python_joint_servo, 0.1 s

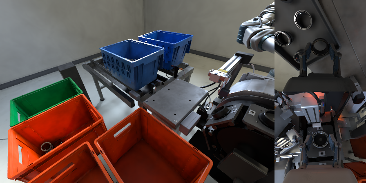R joints 86 31 -76 54 -64 59 -54, 726 -151 918, 31 68 -67, 91 -42 0, 54. L joints 77 59 -98 61 85 -55 39, 559 564 685, 17 11 -98, 55 -84 0, 54. Torso joints 280. Base. Camera 1094 -578 1212, -67 -39 -63, -46 89 -6
right.servo_j([1.504, 0.549, -1.333, 0.935, -1.125, 1.037, -0.948])
right.gripper.move(0.054)
left.servo_j([1.347, 1.037, -1.712, 1.060, 1.487, -0.953, 0.672])
left.gripper.move(0.054)
torso.move(0.280)
base.move(0.000, 0.000, 0.000)

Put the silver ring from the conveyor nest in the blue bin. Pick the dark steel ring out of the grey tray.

right.servo_j([1.521, 0.629, -1.329, 1.019, -1.127, 1.051, -0.908])
right.gripper.move(0.044)
left.servo_j([1.422, 1.109, -1.694, 1.211, 1.438, -1.047, 0.730])
left.gripper.move(0.044)
